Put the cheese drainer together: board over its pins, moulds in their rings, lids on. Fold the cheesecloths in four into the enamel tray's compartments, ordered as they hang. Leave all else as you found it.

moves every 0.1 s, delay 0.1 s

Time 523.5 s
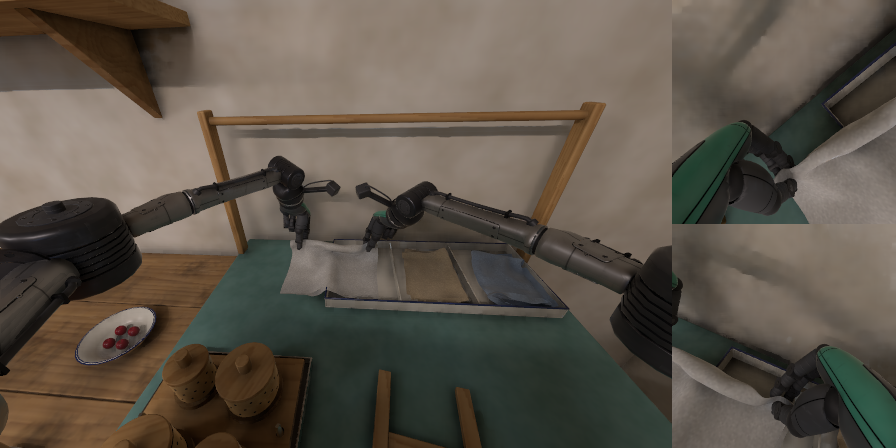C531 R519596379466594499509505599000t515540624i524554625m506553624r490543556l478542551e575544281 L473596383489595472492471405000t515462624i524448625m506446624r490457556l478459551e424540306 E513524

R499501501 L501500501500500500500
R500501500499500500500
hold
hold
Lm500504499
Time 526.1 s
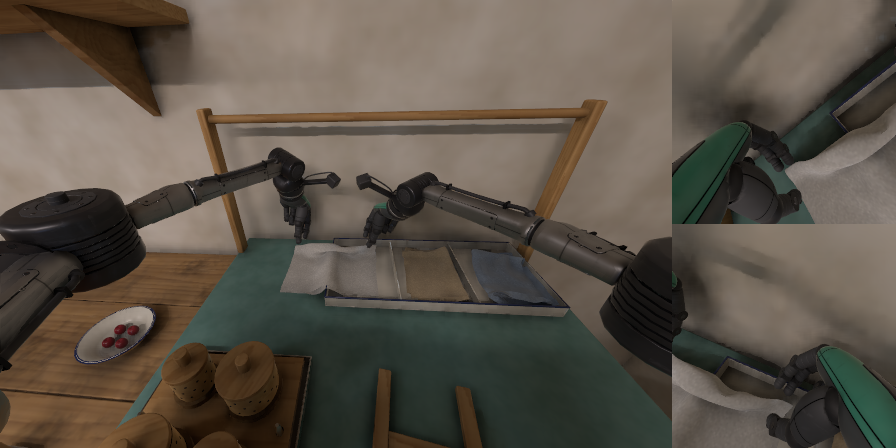C531 R520592381465594500509504600029t515525624i524568625m507568625r490541566l479539560e573543282 L473592386489596474492473404028t515475624i524432625m506432625r490460566l478461559e426538306 E513524

R500494498502500500500 L500492498502500500500
R499492498 L500491499
R500492498502500500500 L500492499502500500500
R500493499 L499493499
R500495499 L499495499
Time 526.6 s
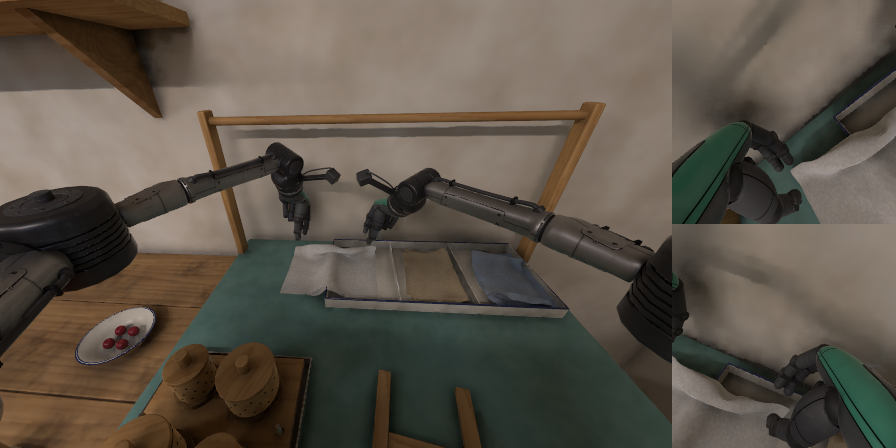C531 R520588381466594503509500600029t515525624i524568625m507568625r490541566l479539560e576540281 L473588386489597478492477403028t515475624i524432625m506432625r490460566l478461559e424536305 E513524

R500497499 L499497499
hold
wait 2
Rt500494500i500506500m500507500 Lt500506500i500494500m500494500
R499499499501499499500t500492500i500508500m500508500 L501499499501501500500t500508500i500492500m500492500
R499499498501497499500 L501499499501503499500
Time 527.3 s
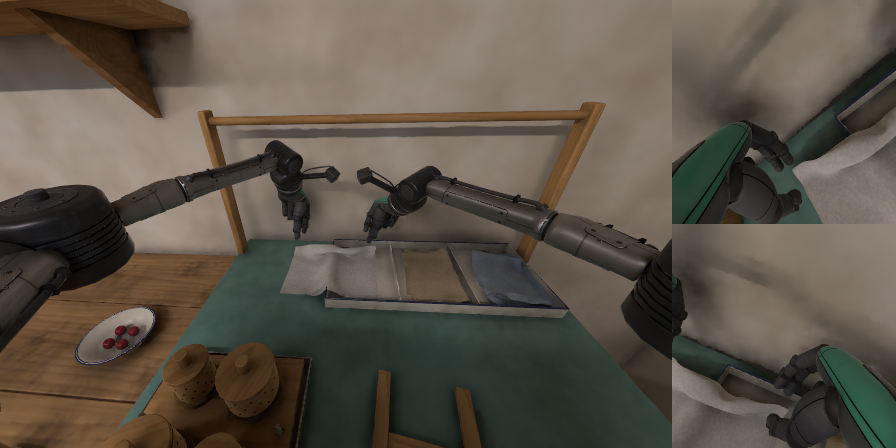C531 R520587381466594503509500600030t515524624i524569625m507569625r490541566l479539560e576540281 L473587386489597478492477403030t515476624i524431625m506431625r490460566l478461559e423536305 E513524

R498499496501494498500 L502498498501505499500
R497499493501491497500 L502498498502508499500
R495498491501489495500 L503497497503511499500
R495497489501487495500 L503497497503513499500
R493496488501485494500 L504496497503514498500
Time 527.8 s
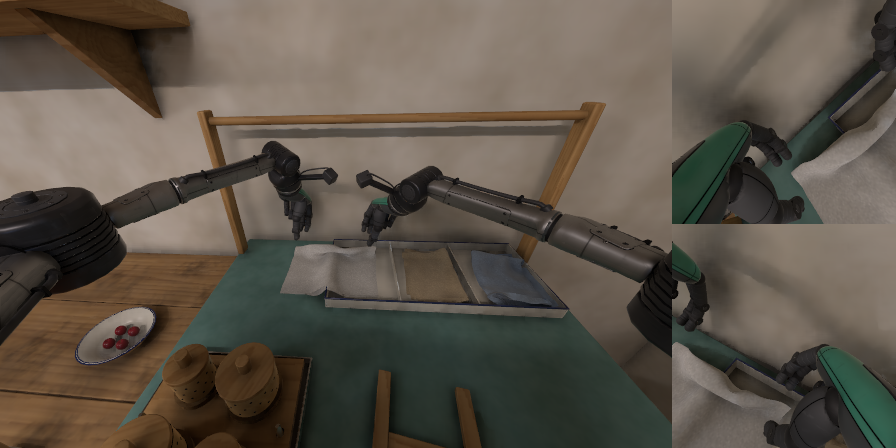C531 R519587379469595501499498600044t515517624i524576625m507576625r490541566l479539560e578540280 L474586385489598481483479404044t515483624i524424625m506424625r490460566l478461559e420536304 E513524

R494496488501485494500 L504497497504514498500
R494496488501485494500 L503497497504514498500
R494496488501485494500 L503497496504514498500
R494496488502485494500 L503497497503514498500
R494496488502485495500e502496500 L504497497503515498500e492500497
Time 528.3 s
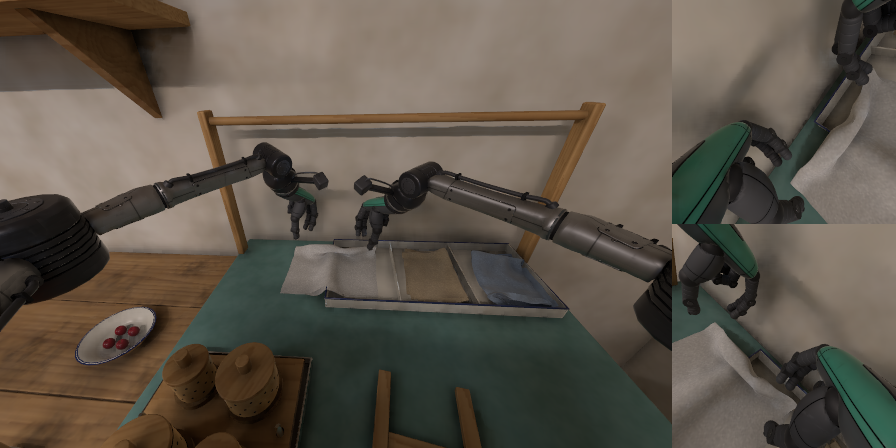C531 R516585372480598496472498596044t515517624i524576625m507576625r490541566l479539560e579540280 L476585384488599491457487410044t515483624i524424625m506424625r490460566l478461559e415538302 E513524

R494496487501484495500 L504497497503515498500
R494497487501484494500 L504497497504514498500
R493496487502485494500 L503497497504514498500
R492498488502485494500 L504498496504514498500
R492499488502485495500 L505498495503515498500
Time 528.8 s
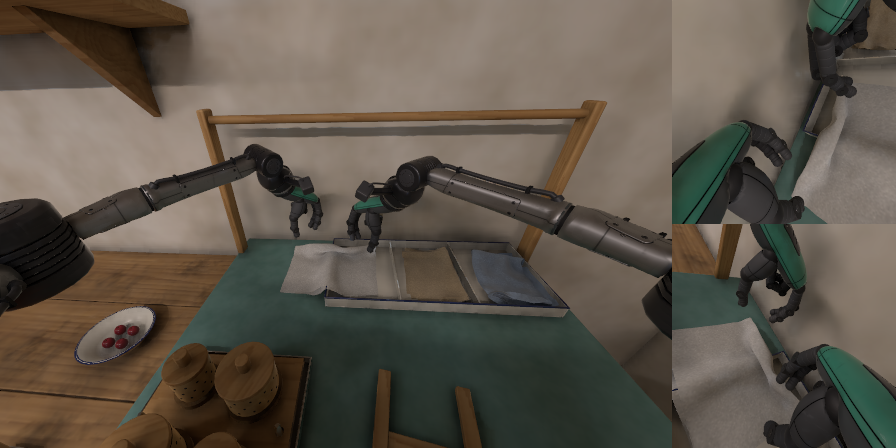C531 R513583366492600496447499585044t515517624i524576625m507576625r490541566l479539560e580538279 L477583383489599500436493423044t515483624i524424625m506424625r490460566l478461559e412538301 E513524

R490501489503485495500 L507501495503515498500
R489502489504485496500 L508502495503514498500
R487504489505485496500 L510503495503514498500
R487505490505485496500 L510504495503514498500
R486505490505485497500 L510504495503515498500
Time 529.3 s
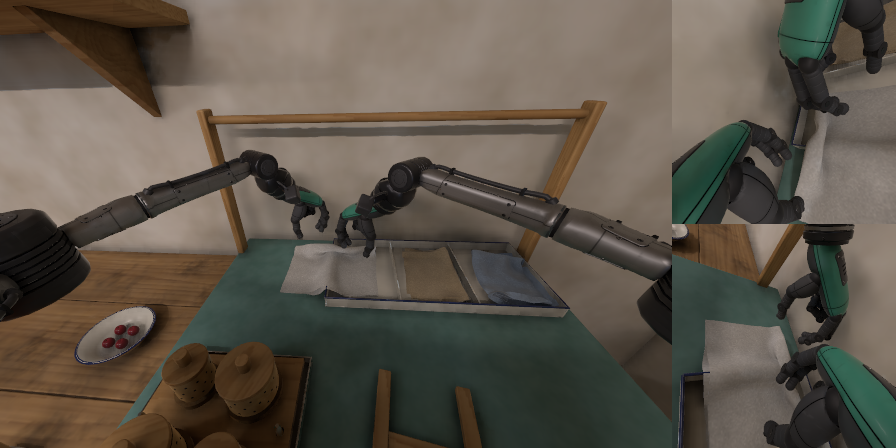C531 R509584361501600501427500568044t515517624i524576625m507576625r490541566l479539560e579539280 L481584380494599508419500442044t515483624i524424625m506424625r490460566l478461559e410541300 E513524

R486504491505485497500e497501501 L510505495503515498500
R487505491505485497500 L510504495503514497500
R487505491505485496500 L510505495504514497500
R486506490505485496500 L510505495504514498500
R486506490506485497500 L510505495503515498500e504504502
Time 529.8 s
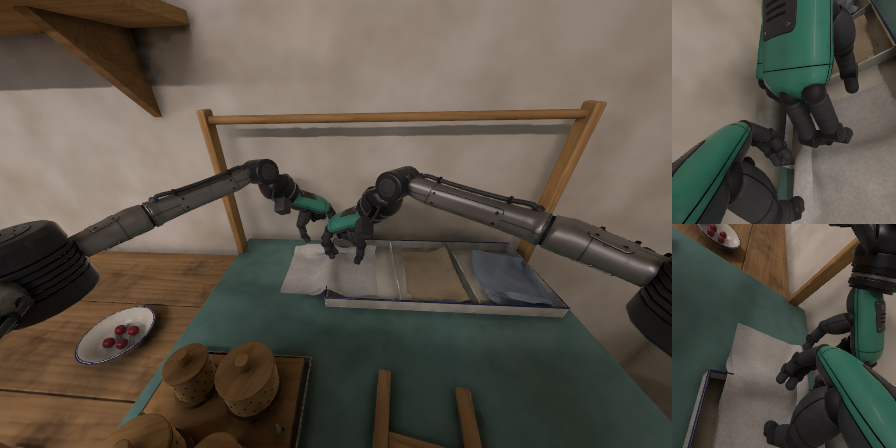C531 R502587357505599511411500546044t515517624i524576625m507576625r490541566l479539560e578541280 L486586378501599515407506465044t515483624i524424625m506424625r490460566l478461559e411545300 E513524

R486506490506485497500 L510504495503515498500
R487506490505486497500 L510504495503514498500
R488505490505486497500 L510504495503513498500
R489506490505487497500 L509505495503512498500
R491507493504489497500 L507507495502510499500
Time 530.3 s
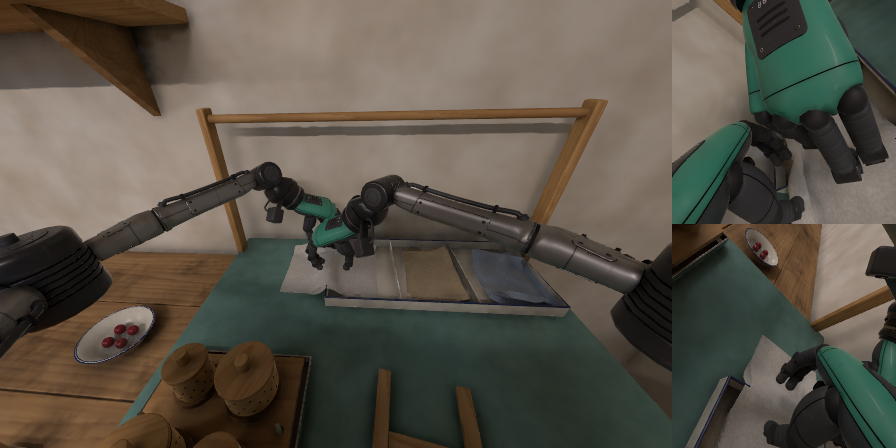C531 R495589352507597522403502522044t515517624i524576625m507576625r490541566l479539560e576543281 L492588376508598520401510489044t515483624i524424625m506424625r490460566l478461559e413547301 E513524

R494509496502492498500e496501501 L505508495502508499500
R497512498501495499500 L503510496501505499500
R498513499 L501512496
R499513500 L500512496
R500511502 L499510496
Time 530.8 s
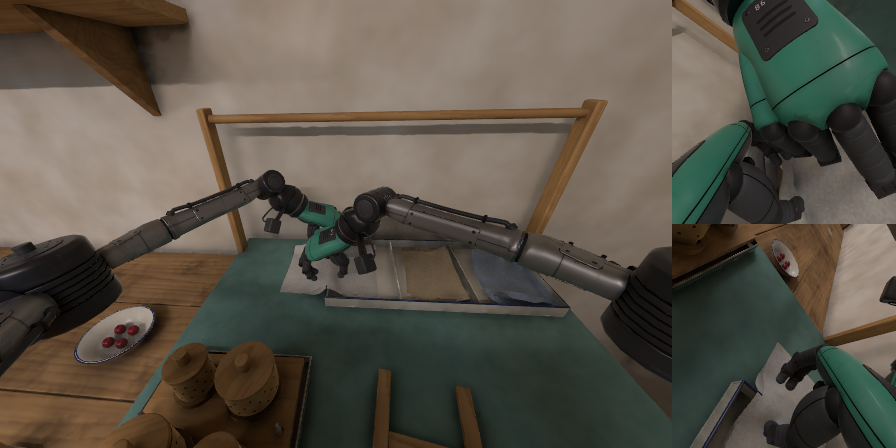C531 R492595350507596527401504510044t515517624i524576625m507576625r490541566l479539560e574545281 L494593374512597521401512502044t515483624i524424625m506424625r490460566l478461559e415551301 E513524

R500509502 L500507497
R500507501 L500506498
hold
R500502500
L500500500
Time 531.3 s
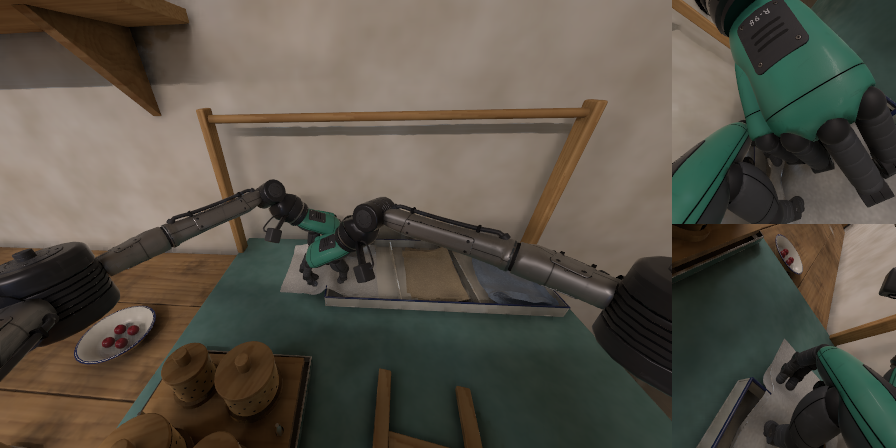C531 R492599351507596527401504510044t515517624i524576625m507576625r490541566l479539560e574547281 L494597373512597521401512501044t515483624i524424625m506424625r490460566l478461559e414552300 E513524

hold
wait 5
L500500500
R501501500 L500502500
R501503500500500501500 L500503500
R501504500 L499504500500501500500
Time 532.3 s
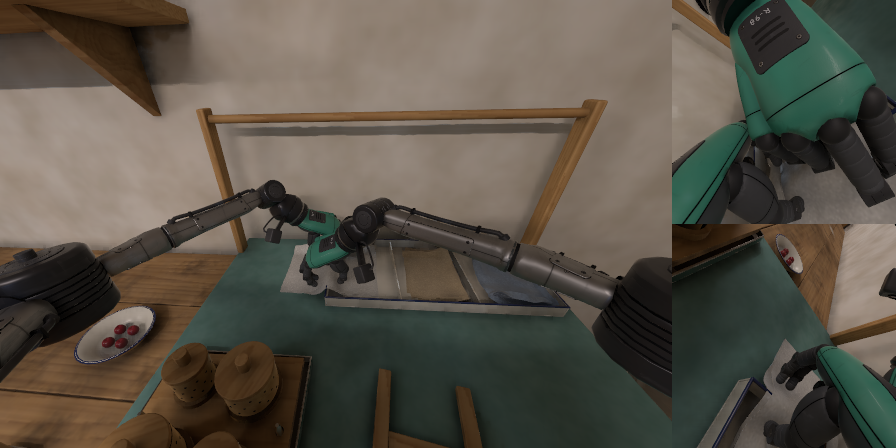C531 R492599351507596527401504510044t515517624i524576625m507576625r490541566l479539560e574548281 L494597373512597521401512501044t515483624i524424625m506424625r490460566l478461559e414553300 E513524

R500504500499500501500 L499504501
R500504501499500501500 L499504501
R499505500499500501500 L500504500
R500505500 L499504500
R500504500 L500504501
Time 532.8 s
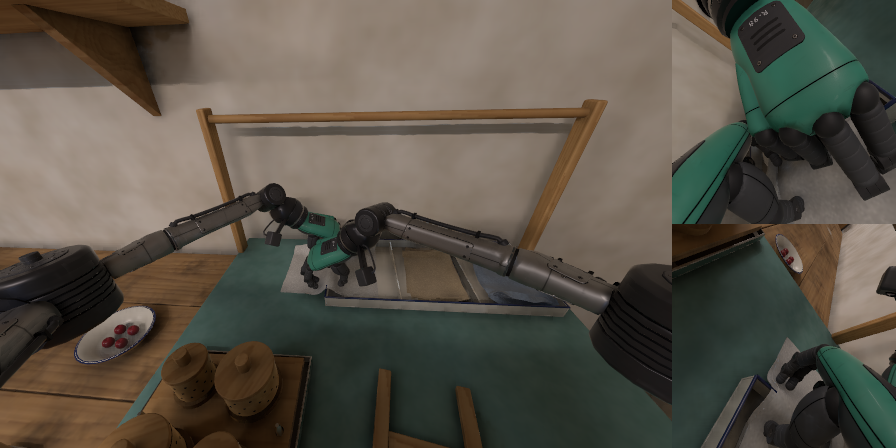C531 R492602351505596526401502510044t515517624i524576625m507576625r490541566l479539560e574549281 L494599373513597521401512502044t515483624i524424625m506424625r490460566l478461559e414554300 E513524

R500504500 L500503501
R500503500 L500503501
R500499500 L500499500
hold
hold
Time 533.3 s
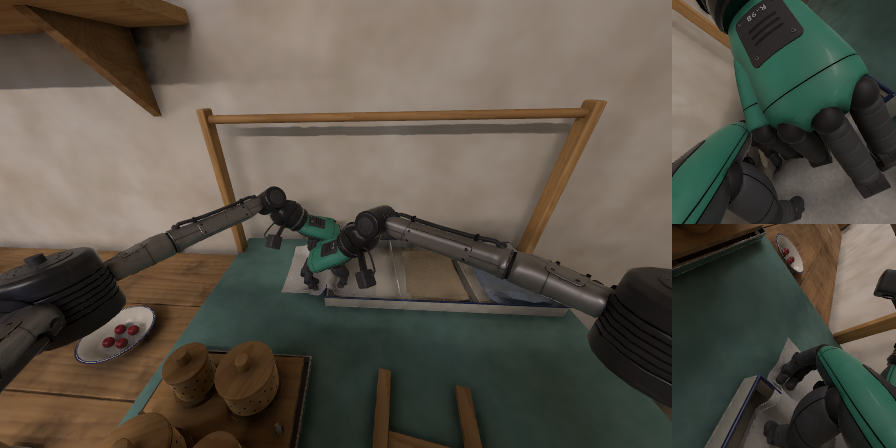C531 R492603351505596526401502510044t515517624i524576625m507576625r490541566l479539560e573550281 L494601374512597521401512502044t515483624i524424625m506424625r490460566l478461559e415554301 E513524

hold
R500500500
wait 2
R501500500
L500500500
L500501500
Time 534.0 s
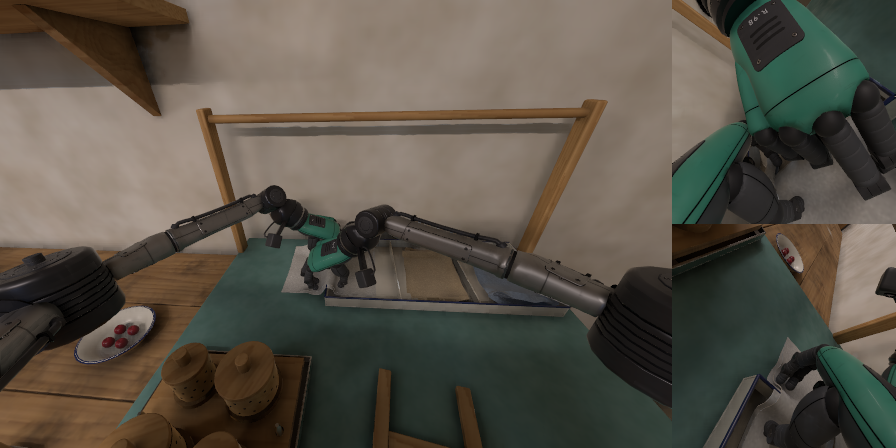C531 R492602351505596526401502510044t515517624i524576625m507576625r490541566l479539560e573550281 L494600374512597521401512502044t515483624i524424625m506424625r490460566l478461559e415554300 E513524

L500502501
L500502502
L501502503
L501502504499499500500
L501502505
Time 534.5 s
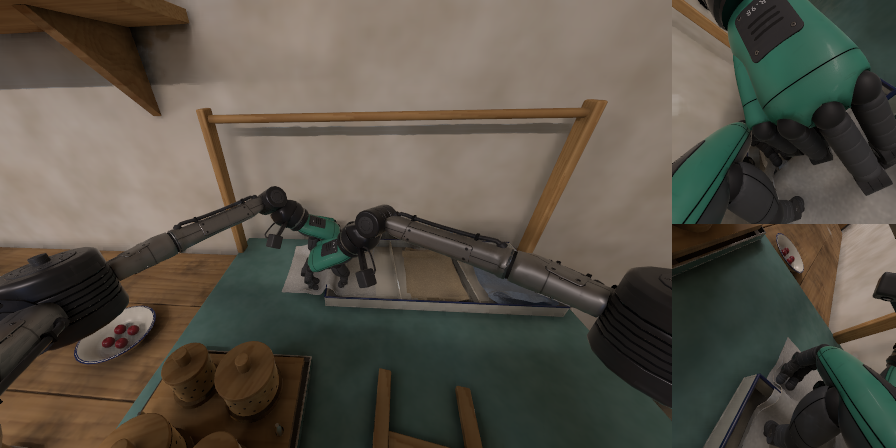C531 R492602351505596526401502510044t515517624i524576625m507576625r490541566l479539560e573550281 L494601375512597521401512502044t515483624i524424625m506424625r490460566l478461559e415555301 E513524

L501501506
L501501506
L501501506
L500501506
L500500506
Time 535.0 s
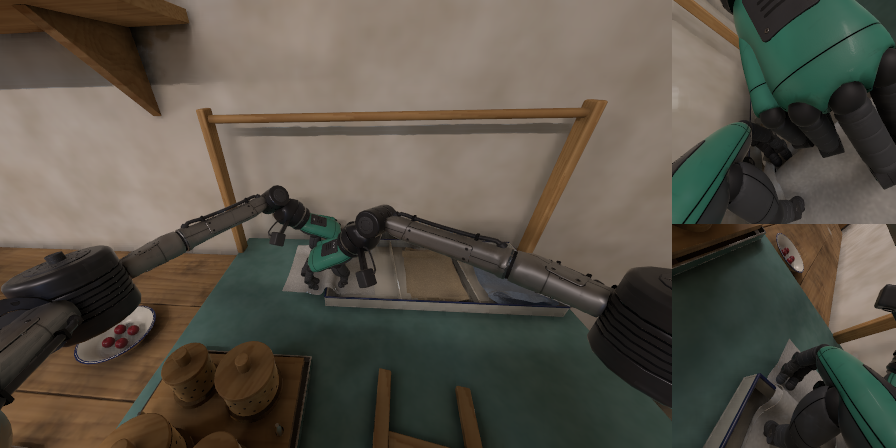C531 R493603351505596526401502510044t515517624i524576625m507576625r490541566l479539560e573550281 L494602377512597520401512501044t515483624i524424625m506424625r490460566l478461559e419555302 E513524

L500500506
L501500506
L500500506t499500500
L501500505
L501500504
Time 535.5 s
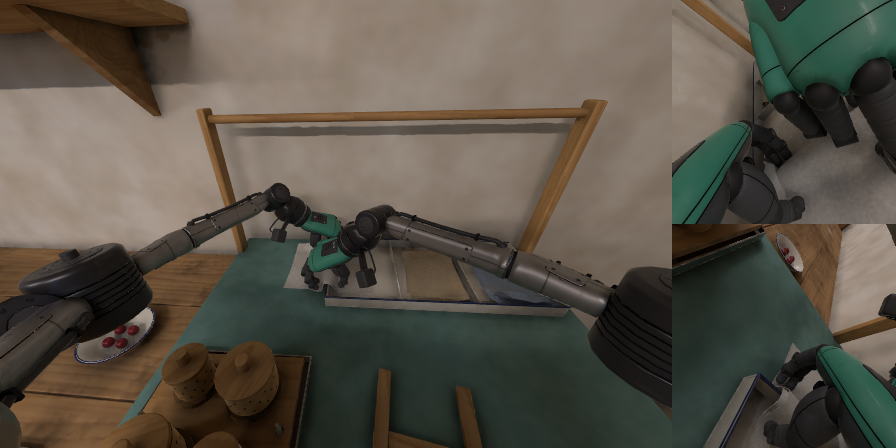C531 R493603351505596526401502510044t515517624i524576625m507576625r490541566l479539560e573550281 L494602381512597520401512501044t515483624i524424625m506424625r490460566l478461559e422555303 E513524

hold
hold
Lt499501501
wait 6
R500499500 Lt500500499
R499498500
R499496501
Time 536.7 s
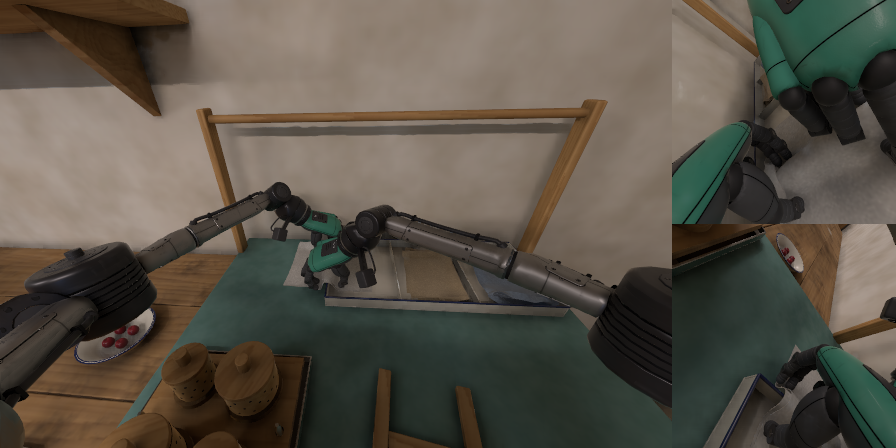C531 R492603351505596526401502510044t515517624i524576625m507576625r490541566l479539560e573550281 L495602381512597520401512501044t515483625i524424625m506424625r490460566l478461559e423555304 E513524

R499495501 L500500500t500501500
R499494502
R499494503500501501500
R499494504
R499496506
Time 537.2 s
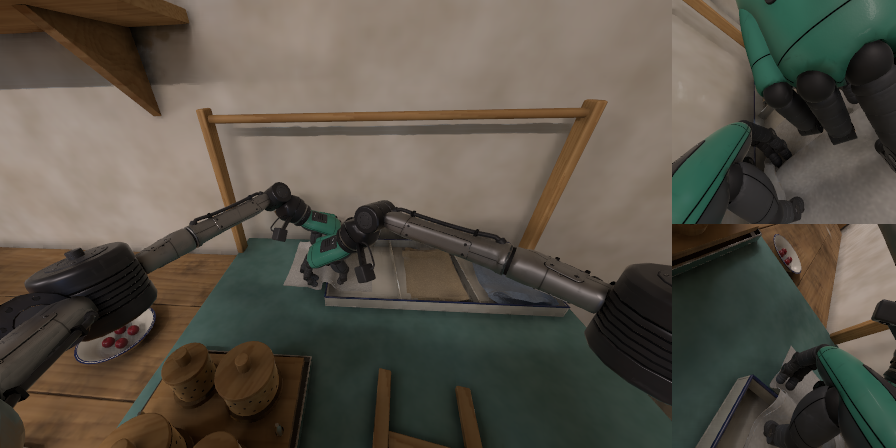C531 R492600352505596526401502511044t515517624i524576625m507576625r490541566l479539560e573549281 L494602381512597520401512501044t515483624i524424625m506424625r490460566l478461559e423555304 E513524

R499498507
R500501507
R500502507
R500504506 Lt501500500
R500505504
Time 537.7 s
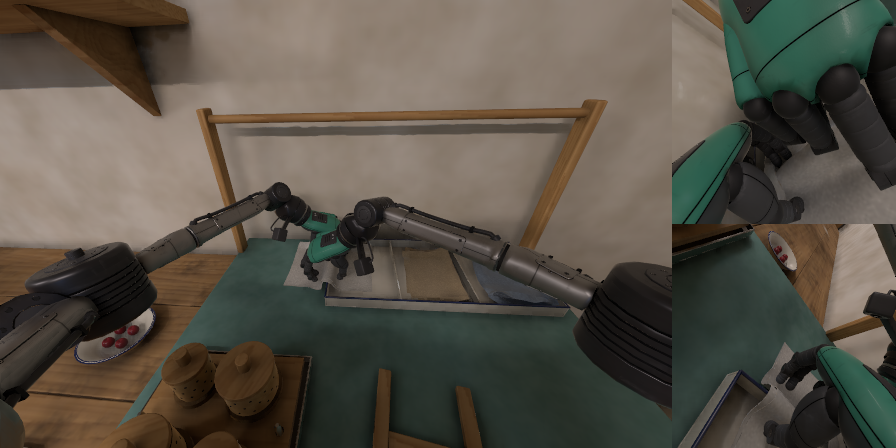C531 R492600356504597526401502511044t515517624i524576625m507576625r490541566l479539560e570549282 L495602381512597520401512501044t515483624i524424625m506424625r490460566l478461559e423555304 E513524

R500505502
R500503501
hold
R500501500 L500500500
hold
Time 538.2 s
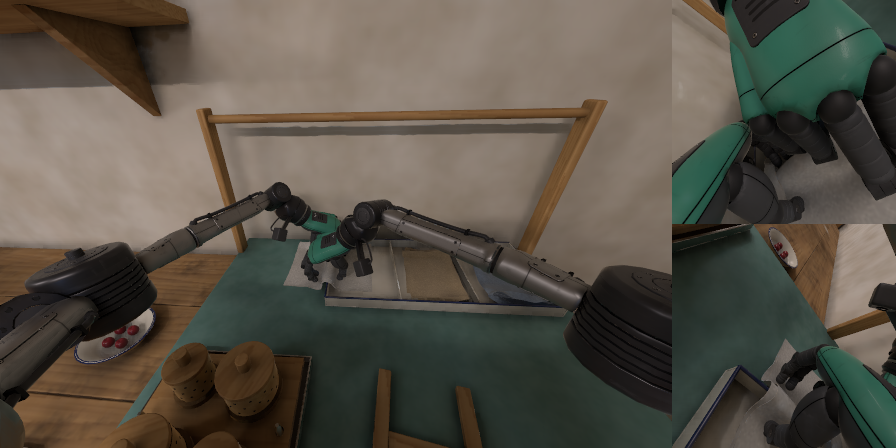C531 R492602357504597526401502511044t515517624i524576625m507576625r490541566l479539560e569551282 L494602381512597520401512501044t515483624i524424625m506424625r490460566l478461559e423555304 E513524

hold
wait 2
R500501500
hold
R500502500
R500502499 Lt500500501
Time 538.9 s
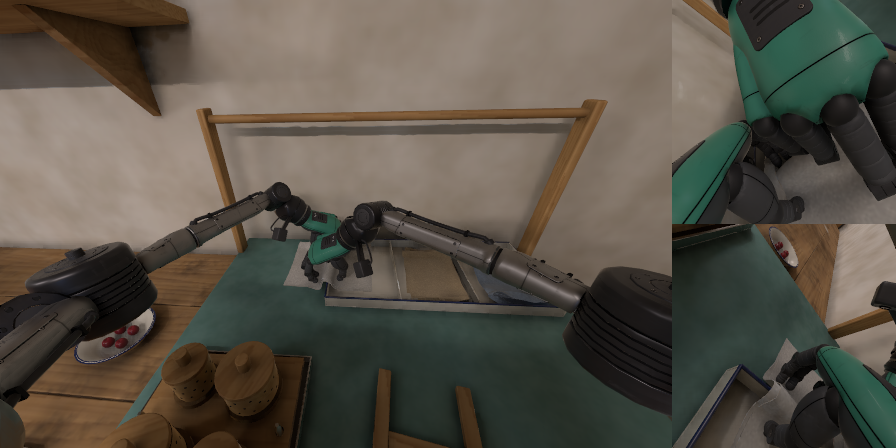C531 R492602357504597526401502511044t515517624i524576625m507576625r490541566l479539560e568551282 L494602381512597520401512501044t515483624i524424625m506424625r490460566l478461559e423555304 E513524

hold
R501502500
hold
R500502500 Lt501501500
hold
Rt501500501
Lt501501499
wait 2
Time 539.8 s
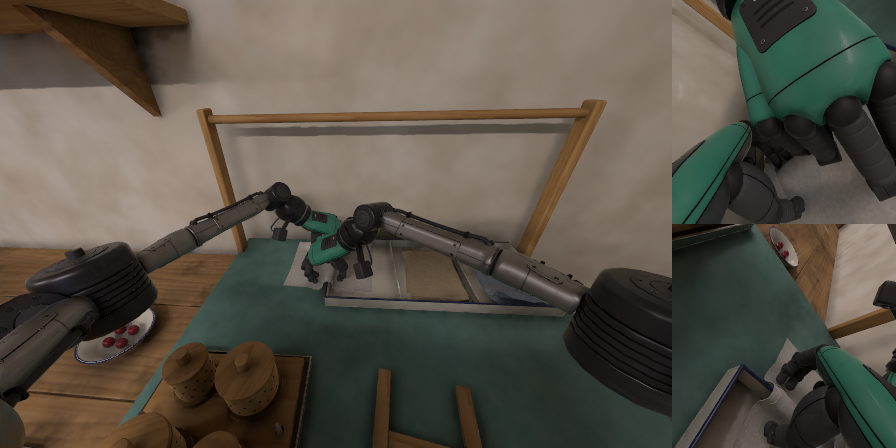C531 R492603357504596526401501511044t514517625i523576625m507576625r490541566l479539560e568551282 L494602381512597520401512501044t515483625i524424625m506424625r490460566l478461559e423555304 E513524

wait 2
Rt502500500 L500499501
L500499502
L500499503
R501501500i501500501 L500500504t499500500
L501500505
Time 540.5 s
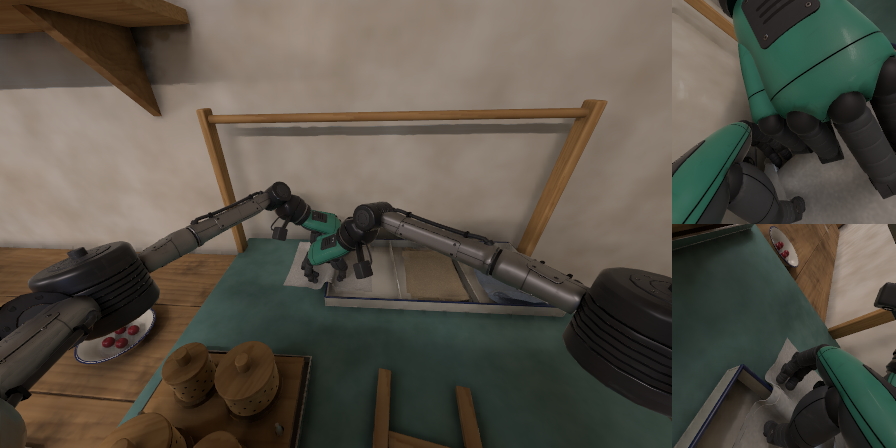C531 R492603357504596526401502511044t515517625i524576625m507576625r490541566l479539560e568551282 L494602382512597520401512501045t516483624i524424625m506424625r490460566l478461559e424555304 E513524

R500502500 L501500506
R500502500 L500499506501500500500
Rt501500499 L500500506
L501500505
Ri500501499 L501500504
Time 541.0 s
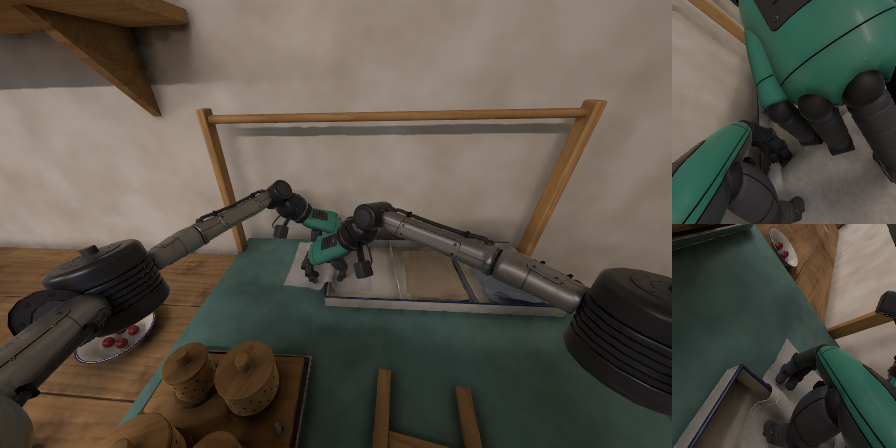C531 R492603357504596526401501511044t515517624i524576626m507576625r490541566l479539560e569551282 L495602385512597521401512502045t515483624i524424625m506424625r490460566l478461559e427555305 E513524

L500500504t499499501
L500500503
L500500502
Rt501500501
Lt498500500
hold
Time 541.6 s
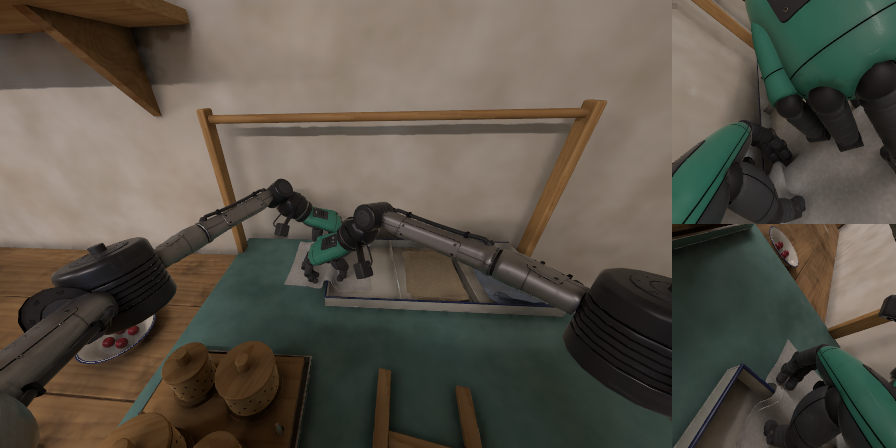C531 R492603357504596526401501511044t515517624i524577625m507576625r490541566l479539560e569551282 L495602386512597521401512501044t516482625i524424625m506424625r490460566l478461559e429554306 E513524

R500502500
hold
Lt498500499
L500500501m500500501
Ri500500501 L500499500t498501499
L501497499500501500500
L501495499t498501500
L501493498t500500501
R501502500t502500500 L500491497m500500499
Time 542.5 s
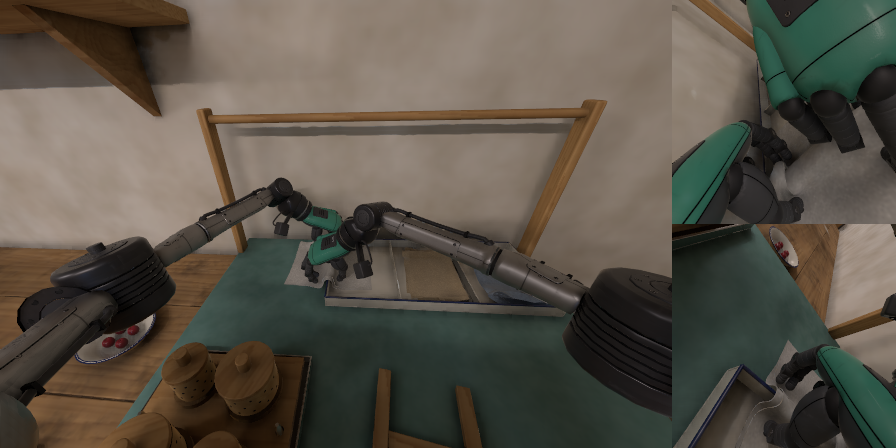C531 R492603357504596526401501511044t515517625i524576626m507576625r490541566l479539560e568551282 L495601386512597521401512502044t514483624i524424625m506424626r490460566l478461559e429554306 E513524

L500490496t501499500
L500490496
L499490496500500501500
L499490496
L499491497
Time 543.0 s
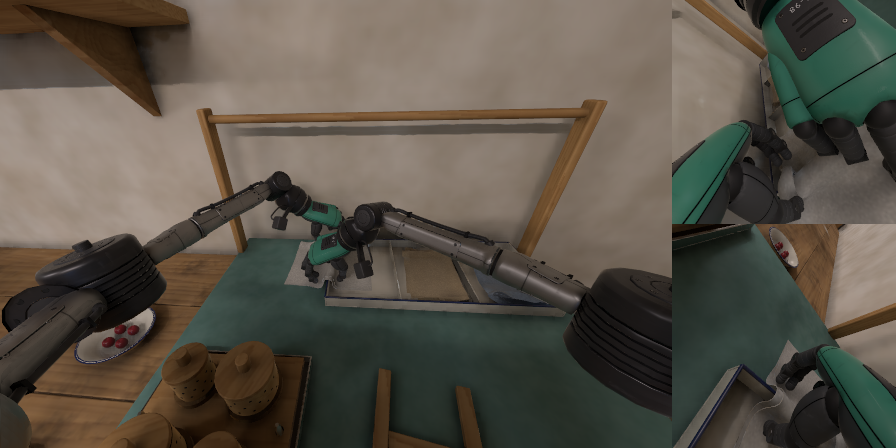C531 R492603357504596526401501511044t515517624i524576626m507576625r490541566l479539560e569551282 L495597384512597521401512502044t514482624i524424625m506424625r490460566l478461559e426552305 E513524

Rt501499500i500500499 L499493497
L500494498
R500501500
R500501500 L501498499
hold
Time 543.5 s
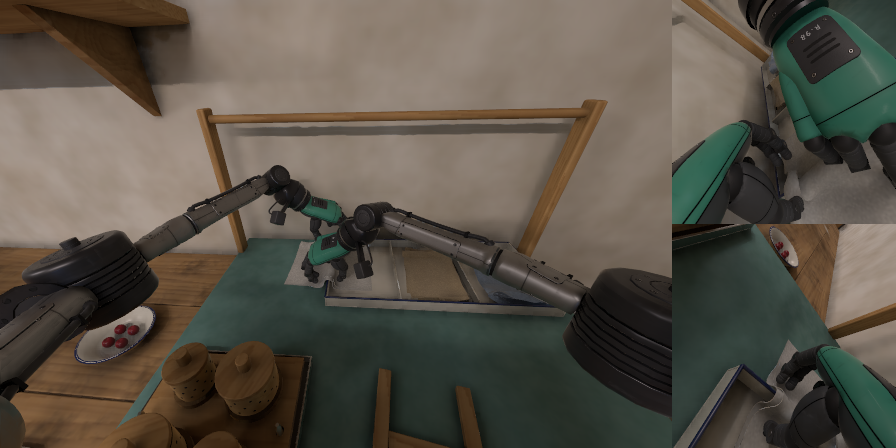C531 R492603357504596526401501511044t515517624i524576625m507576625r490541566l479539560e569551282 L495593383512597521401511502044t514482624i524424625m506424625r490460566l478461559e424551305 E513524

R500502500t501500500
hold
R501501500i500501501
hold
Lt501498500i500502500m500502500
R500502500t500499500 Lt501496500i500505500m500505500
L500500500499500500500t500496500
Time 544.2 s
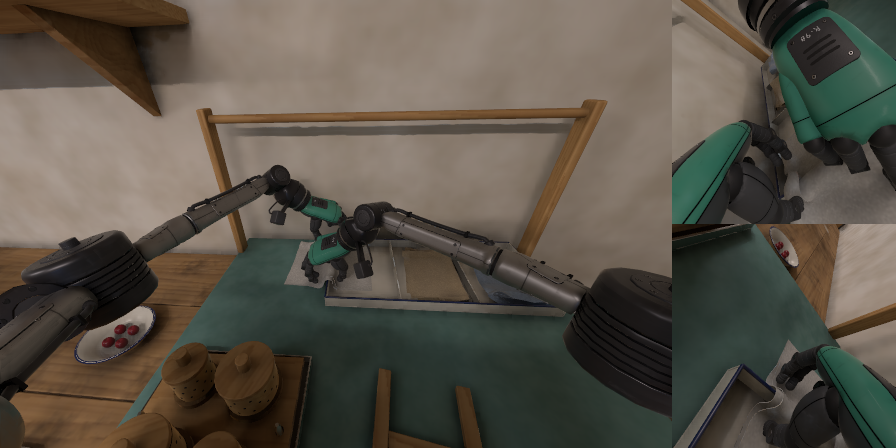C531 R492603357504596526401501511044t516517624i524576626m507576625r490541566l479539560e569551282 L495593383512597521401511502043t515482624i524424625m506424625r490460566l478461559e424551305 E513524

L500499501498500501500t500496500i500505500m500505500
L500498501498500502500t500496500i500505500m500505500
Rt500500501 L500497502497500503500m500505500
L500498502497500504500t500496500i500505500m500505500
Rt500501500 L501498502497500504500t500496500i500505500m500505500
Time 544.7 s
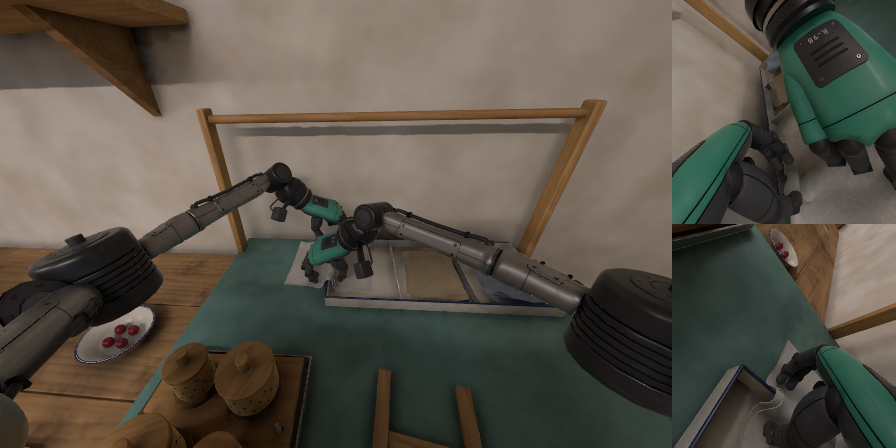C531 R492603357504597526401501511045t515517624i523576626m507576625r490541566l479539560e569551282 L495592383509598518400509502029t515476624i524432625m506432625r490460566l478461559e426550306 E513524

Ri501501500 L500499502497500504500t500496500i500505500m500505500
L500499502498500503500t500496500i500505500m500505500
R500501500i501501500 L500499502499500502500t500496500i500505500m500505500
R500501500 L500500501t500496500i500505500m500505500
Lt500496500i500505500m500505500
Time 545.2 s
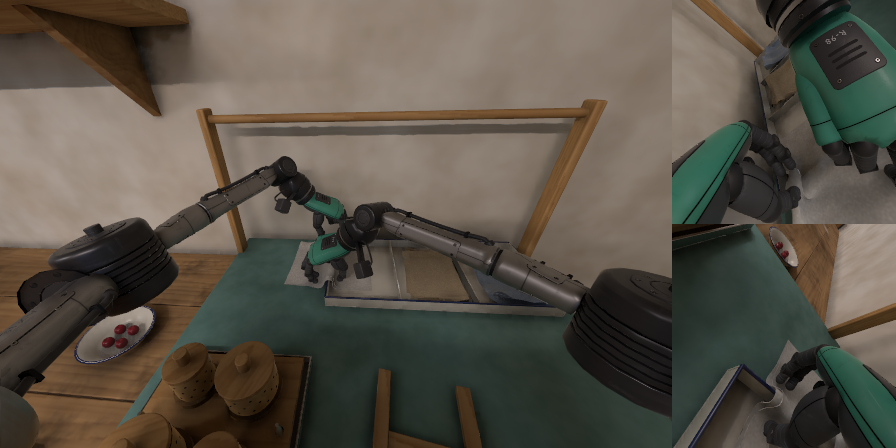C531 R492603357504596526401501511044t515517624i524576625m507576625r490541566l479539560e568551282 L495592383504599514400504502018t515471624i524438625m506439625r490460566l478461559e432548307 E513524

R500502500 Lt500496500i500505500m500505500
L500500500t500496500i500505500m500505500
R500501500 Lt500496500i500505500m500505500
Lt499495500i500505500m500504500
R500502500i500501500 Lt499495500i500503500
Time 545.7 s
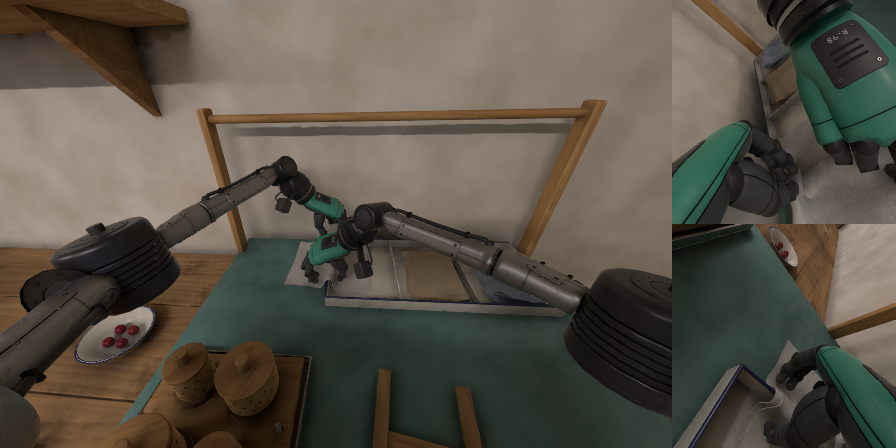C531 R492603357504596526401501511044t515517624i524576625m507576625r490541566l479539560e569551282 L495592384503599514400503502005t516465624i524446626m506446625r490460566l478461559e432548307 E513524

Lt500495500
Lt500495500
R500501500t501500500 Lt500497499i499502499m500502499
Lt501493497i499504498m500504498r500500498l501500498
R500502500 Lt501490496i498505498m499506497r500500497
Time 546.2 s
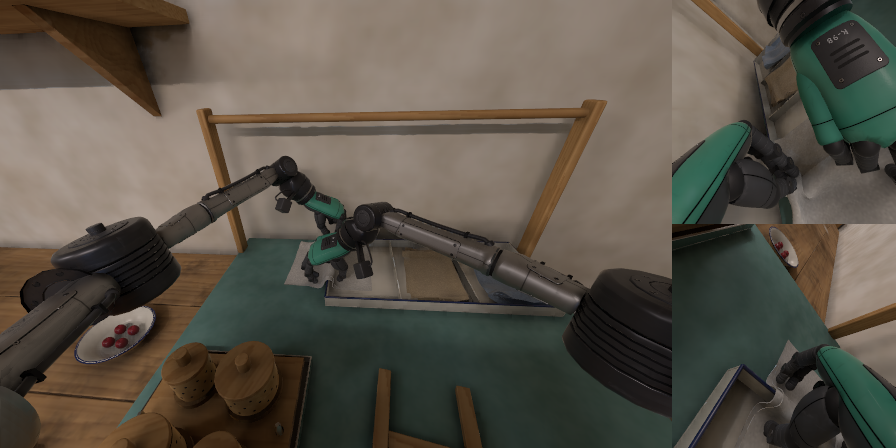C531 R492603357504597526401501511044t515517624i524576625m507576625r490541566l479539560e568551282 L495592384503599514400503502000t515459625i524450625m506449625r490460566l478461559e432548307 E513524

Lt501489496i499505498r500500497l501499497
R500501500 Lr500500497l501499497
Ri500502500 Li499505498r500500497
L500501500r500500497l500500498
R500502500 Lr500500497l500500498
L500502500r500500497l500500498
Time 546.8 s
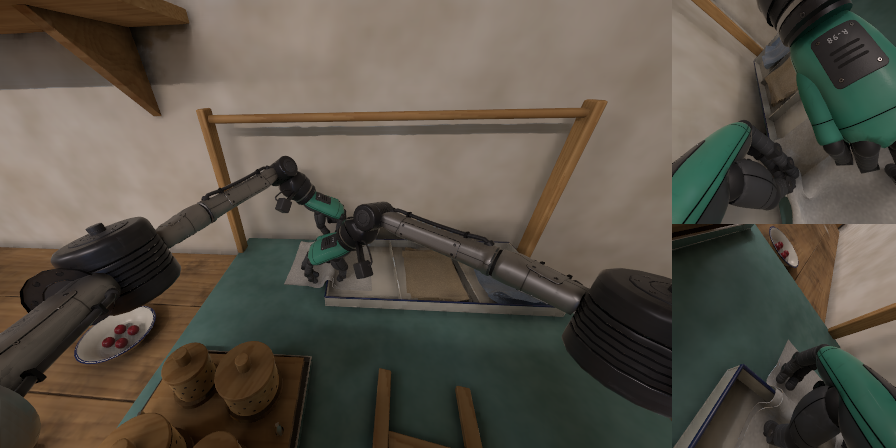C531 R492603357504597526401501511044t515517624i524577625m507576625r490541566l479539560e568551282 L495592384503599514400503502000t515458624i524451625m506451625r490460561l479460555e432548307 E513524

R500501500i500501500 L500503501l500499498
L501505501r500499498l500499498
R500502500 L501505501
L500504500r500499498l500499499
L500503500i498507498m500506498r499499499l500499499
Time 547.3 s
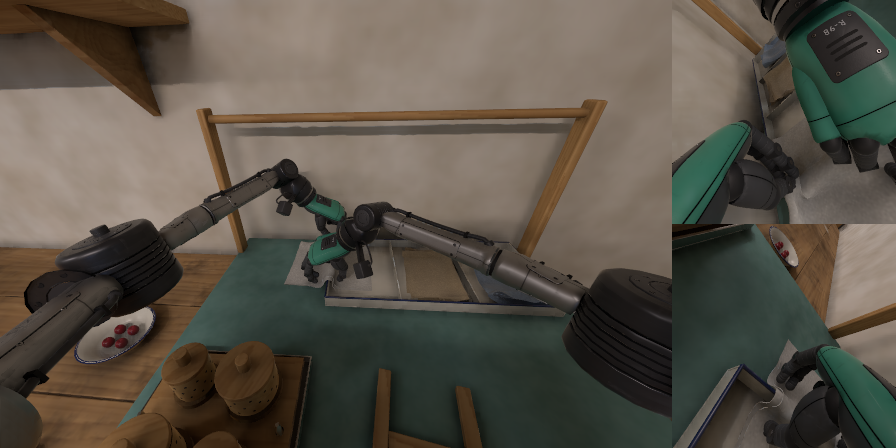C531 R492603357504597526401501511044t515517624i524577625m507576625r490541566l479539560e568551282 L495594384503599514400503502000t515458624i524451625m506451625r490459558l479459552e433549307 E513524

R500501500i500500501 L500504500
L500505501r499498499e501498500
L500504501
R501502500 L501503501
hold
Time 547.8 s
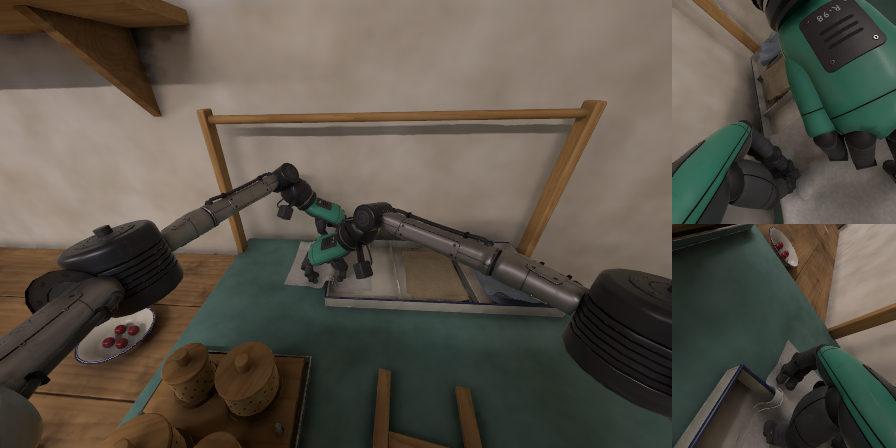C531 R492603357504597526401501511044t515517624i523576626m507576625r490541566l479539560e568552282 L495596384503599514400503502000t515458624i523452625m506452625r490458556l478458551e433549307 E513524

L500502500
L500500500
hold
Ri501500499 L500500500
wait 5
L500500501
Ri500500501
